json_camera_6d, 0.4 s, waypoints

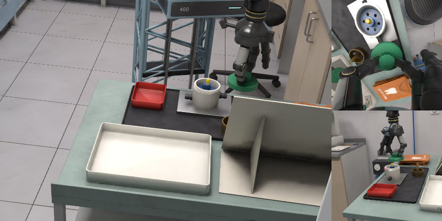R 241 -115 1679, -8 84 53, 49 -43 76, 36, tips 0 -31 175, 30 95 176, 0 28 177, -30 98 175. Camera 920, 8 -84 -54
{"arm": {"position": [0.241, -0.115, 1.679], "rotation": [-0.865, -0.323, 0.384, 0.495, -0.427, 0.757], "gripper": 0.036, "thumb": [0.000, -0.031, 0.175], "index": [0.030, 0.095, 0.176], "middle": [0.000, 0.028, 0.177], "ring": [-0.030, 0.098, 0.175]}}

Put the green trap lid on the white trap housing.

{"arm": {"position": [0.159, -0.139, 1.666], "rotation": [-0.965, -0.204, 0.165, 0.248, -0.504, 0.827], "gripper": 0.021, "thumb": [0.000, -0.005, 0.165], "index": [0.030, 0.095, 0.177], "middle": [0.000, -0.010, 0.160], "ring": [-0.030, 0.098, 0.175]}}
